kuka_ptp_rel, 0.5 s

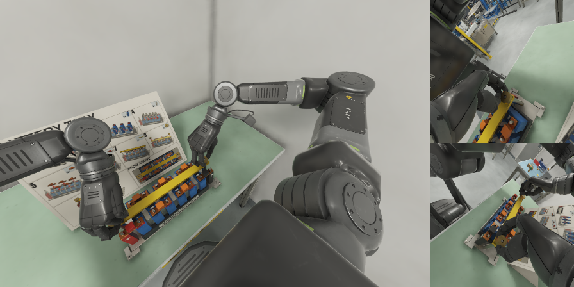R joints 118 77 -118 123 125 -63 -63, 311 -240 122, 0 1 -100, -14 99 1, 20, tips 12 30 123, 24 62 125, 9 67 126, -10 40 61, -21 40 55. L joints 100 14 -98 99 126 -105 -125, 313 54 123, -1 0 -100, 87 -50 -1, 0, tips 4 -56 114, 25 -64 126, 6 -62 125, -10 -43 56, -22 -42 50. Torso joints 263. Base. Head -42 45. Camera 78 -55 531, 48 -47 -74, -67 -74 4

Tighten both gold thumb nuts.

R: PTP_REL {A1 0.85, A2 6.19, A3 0.52, A4 6.36, A5 -10.44, A6 6.32, A7 20.93}
R: GRIP(1.5)
R: SET_thumb({thumb_x 2.8, thumb_y 0.6, thumb_z -0.1})
R: SET_index({index_x -0.3, index_y -2.5, index_z -1.3})
R: SET_middle({middle_x -0.5, middle_y -4.6, middle_z -2.3})
R: SET_ring({ring_x 0.1, ring_y 1.6, ring_z -2.8})
R: SET_little({little_x -0.5, little_y 1.3, little_z -2.9})
L: PTP_REL {A1 -0.03, A2 -0.01, A3 -0.01, A4 -0.15, A5 -0.03, A6 -0.07, A7 -0.14}
L: GRIP(8.8)
L: SET_thumb({thumb_x -1.2, thumb_y 9.2, thumb_z 3.1})
L: SET_index({index_x 0.3, index_y -5.6, index_z 1.9})
L: SET_middle({middle_x 0.2, middle_y -5.4, middle_z 2.0})
L: SET_ring({ring_x 0.3, ring_y 0.6, ring_z 3.7})
L: SET_little({little_x 0.4, little_y 0.5, little_z 2.5})
